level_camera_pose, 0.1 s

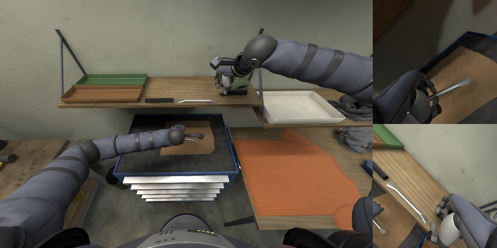R 140 302 448, -1 100 5, -22 -6 97, 11, tips 18 28 106, 18 65 108, 6 44 74, -10 41 66, -22 39 59. L -26 586 406, 0 100 8, -1 8 -100, 2, tips 17 -33 107, 19 -55 108, 7 -44 65, -10 -42 58, -22 -41 52. Base. Head 0 49. Camera 1648, 0 75 66, 100 0 0
R535576362499600505478494597011t500500500i500500500m500500500r500500500l500500500 L494646351500600508499508400002t500500500i500500500m500500500r500500500l500500500 B500500500 E500500

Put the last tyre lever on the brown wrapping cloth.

R533576362499600505480495598011r500499501 L496651357500600507500507400000t499499499i501504497r500501500
